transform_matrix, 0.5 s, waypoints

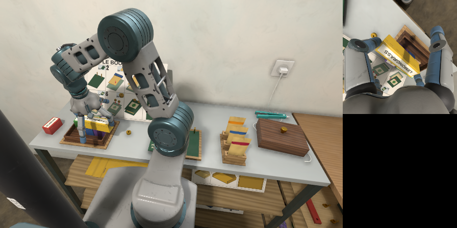R 353 345 123, 19 -1 -98, 5 100 0, 126, tips 0 -71 157, 102 0 154, 0 74 157, -109 0 151. Base. Camera -159 -60 662, 75 12 -65, 18 -98 3
matrix: -0.980 0.052 0.193 0.353 0.050 0.999 -0.014 0.345 -0.193 -0.004 -0.981 0.123; gripper: 0.126; thumb: 0.000 -0.071 0.157; index: 0.102 0.000 0.154; middle: 0.000 0.074 0.157; ring: -0.109 0.000 0.151
base: 0.000 0.000 0.000

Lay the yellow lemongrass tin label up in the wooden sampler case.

matrix: -0.976 -0.055 0.210 0.337 -0.054 0.999 0.010 0.393 -0.211 -0.002 -0.978 0.099; gripper: 0.112; thumb: 0.000 -0.056 0.157; index: 0.101 0.000 0.154; middle: 0.000 0.049 0.157; ring: -0.109 0.000 0.150
